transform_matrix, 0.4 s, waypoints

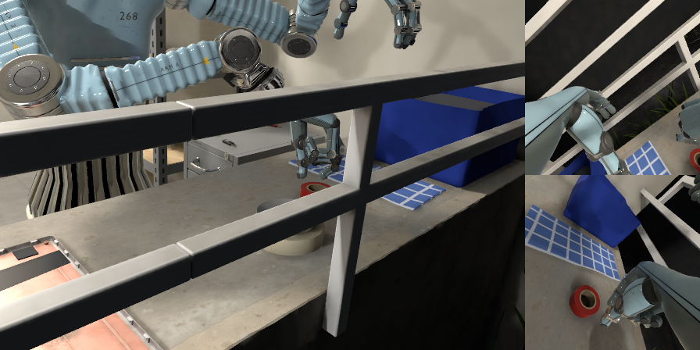R 566 156 68, 8 -13 -99, 51 86 -7, 3, tips 17 70 129, 16 108 127, 7 70 81, -9 63 71, -20 61 63. L 548 291 291, 0 0 -100, -100 0 0, 108, tips 16 -23 126, 25 -155 127, 7 -155 127, -11 -156 122, -28 -156 103. Camera 1034 -435 348, -66 66 -37, 68 73 6
right matrix: -0.859 0.506 0.077 0.566 0.495 0.859 -0.129 0.156 -0.132 -0.073 -0.989 0.068; gripper: 0.003; thumb: 0.017 0.070 0.129; index: 0.016 0.108 0.127; middle: 0.007 0.070 0.081; ring: -0.009 0.063 0.071; little: -0.020 0.061 0.063
left matrix: -0.001 -1.000 -0.002 0.548 -1.000 0.001 -0.001 0.291 0.001 0.002 -1.000 0.291; gripper: 0.108; thumb: 0.016 -0.023 0.126; index: 0.025 -0.155 0.127; middle: 0.007 -0.155 0.127; ring: -0.011 -0.156 0.122; little: -0.028 -0.156 0.103

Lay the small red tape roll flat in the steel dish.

right matrix: -0.867 0.499 0.003 0.543 0.499 0.867 0.000 0.172 -0.002 0.001 -1.000 0.060; gripper: 0.001; thumb: 0.016 0.071 0.128; middle: 0.007 0.069 0.081
left matrix: 0.000 -1.000 -0.001 0.548 -1.000 0.000 0.000 0.291 0.000 0.001 -1.000 0.291
